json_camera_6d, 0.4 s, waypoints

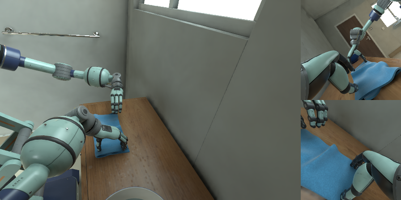R -166 196 645, -10 84 54, 93 -12 35, 79, tips 15 0 124, 21 93 125, 4 93 125, -12 94 122. L -187 58 794, 2 99 -11, -22 11 97, 40, tips 15 -19 125, 21 -74 126, 4 -74 126, -13 -74 122. Camera 548, 11 -84 -53
{"right": {"position": [-0.166, 0.196, 0.645], "rotation": [-0.361, -0.533, 0.765, 0.927, -0.121, 0.354], "gripper": 0.079, "thumb": [0.015, 0.000, 0.124], "index": [0.021, 0.093, 0.125], "middle": [0.004, 0.093, 0.125], "ring": [-0.012, 0.094, 0.122]}, "left": {"position": [-0.187, 0.058, 0.794], "rotation": [-0.975, 0.000, -0.223, -0.222, 0.109, 0.969], "gripper": 0.040, "thumb": [0.015, -0.019, 0.125], "index": [0.021, -0.074, 0.126], "middle": [0.004, -0.074, 0.126], "ring": [-0.013, -0.074, 0.122]}}

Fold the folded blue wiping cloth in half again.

{"right": {"position": [-0.166, 0.197, 0.646], "rotation": [-0.362, -0.533, 0.765, 0.927, -0.120, 0.355], "gripper": 0.078, "thumb": [0.014, 0.000, 0.125], "index": [0.021, 0.093, 0.125], "middle": [0.003, 0.093, 0.125], "ring": [-0.012, 0.094, 0.122]}, "left": {"position": [-0.175, 0.058, 0.796], "rotation": [-0.974, 0.005, -0.225, -0.223, 0.105, 0.969], "gripper": 0.040, "thumb": [0.015, -0.020, 0.125], "index": [0.021, -0.073, 0.126], "middle": [0.004, -0.074, 0.126], "ring": [-0.013, -0.074, 0.122]}}
